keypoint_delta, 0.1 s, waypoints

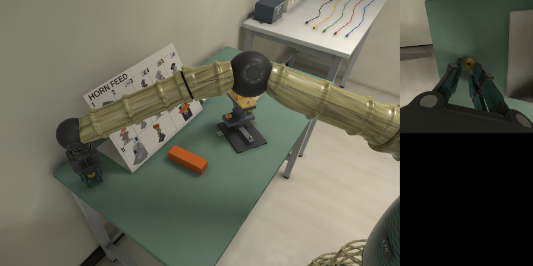R -344 754 554, -9 99 14, 85 0 53, 23. Base. Camera 781, 1 70 71, 100 -1 0

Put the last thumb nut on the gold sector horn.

R502402500507500505492500495 B500500500
